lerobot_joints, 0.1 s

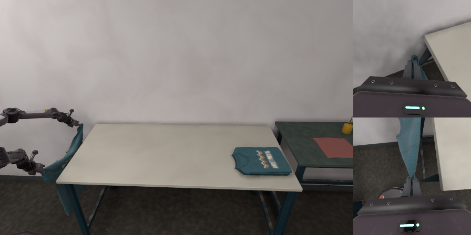R joints 104 -8 -122 102 -30 -11 126, 360 202 47, 16 48 -86, 95 -32 0, 3. L joints 67 72 -88 47 -32 -9 113, 549 770 46, 46 48 -74, 72 -69 0, 3. Torso joints 697. Base. Camera 970 -1162 1123, 21 84 -50, 97 -25 -3
{"right_j1.pos": 103.9, "right_j2.pos": -8.1, "right_j3.pos": -121.6, "right_j4.pos": 101.6, "right_j5.pos": -30.2, "right_j6.pos": -11.2, "right_j7.pos": 125.5, "right_grip.pos": 3, "left_j1.pos": 67.3, "left_j2.pos": 71.5, "left_j3.pos": -88.3, "left_j4.pos": 47.1, "left_j5.pos": -31.6, "left_j6.pos": -9.0, "left_j7.pos": 112.6, "left_grip.pos": 3, "t1.pos": 697.0, "forward.pos": 0.0, "left.pos": 0.0, "turn_left.pos": 0.0}

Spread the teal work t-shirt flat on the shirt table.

{"right_j1.pos": 103.8, "right_j2.pos": -7.9, "right_j3.pos": -121.7, "right_j4.pos": 101.6, "right_j5.pos": -30.0, "right_j6.pos": -11.1, "right_j7.pos": 125.4, "right_grip.pos": 0, "left_j1.pos": 67.3, "left_j2.pos": 71.3, "left_j3.pos": -88.3, "left_j4.pos": 46.9, "left_j5.pos": -31.6, "left_j6.pos": -9.1, "left_j7.pos": 112.6, "left_grip.pos": 0, "t1.pos": 697.1, "forward.pos": 6.2, "left.pos": -2.1, "turn_left.pos": 0.0}
